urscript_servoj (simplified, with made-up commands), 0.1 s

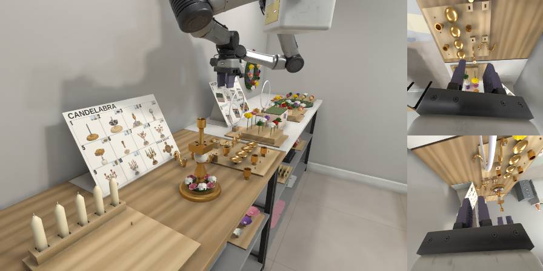R joints -38 23 12 140 52 -78 -49, 222 -255 301, 28 49 -82, -86 50 0, 15. L joints 73 18 -114 130 59 -80 -16, 257 30 326, 0 0 -100, 72 -70 0, 38. Torso joints 635. Base. Camera 333 1071 473, 1 -94 -34, -100 -2 2
right: servoj([-0.6709, 0.4015, 0.2033, 2.4413, 0.9081, -1.3697, -0.8605])
right: rq_move(215)
left: servoj([1.2692, 0.3116, -1.9822, 2.2657, 1.0218, -1.3916, -0.2755])
left: rq_move(153)
set_torso([0.635])
set_base([0.000, 0.000, 0.0000])

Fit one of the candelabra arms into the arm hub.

left: servoj([1.2460, 0.3679, -1.9751, 2.1981, 1.0144, -1.3619, -0.2465])
left: rq_move(175)
set_base([0.000, 0.000, 0.0002])
